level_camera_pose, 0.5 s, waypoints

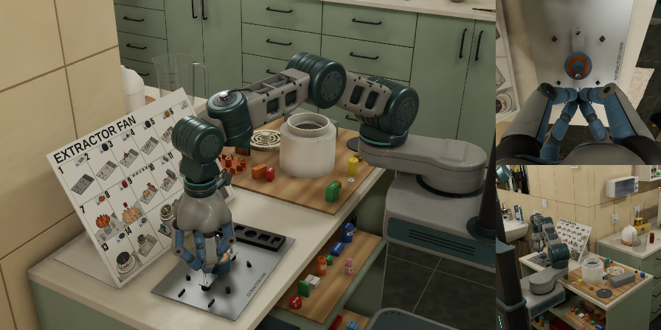R -94 723 952, 0 100 0, 31 0 -95, 12, tips 0 -15 157, 16 0 157, 0 16 157, -15 0 157. Base. Camera 797, -1 47 88, 100 1 0
R476681488500600500531500405012t500500500i500500500m500500500r500500500 B500500500

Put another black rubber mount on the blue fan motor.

R476682488500600500531500405000t500508496i486500493m500486493r516500491
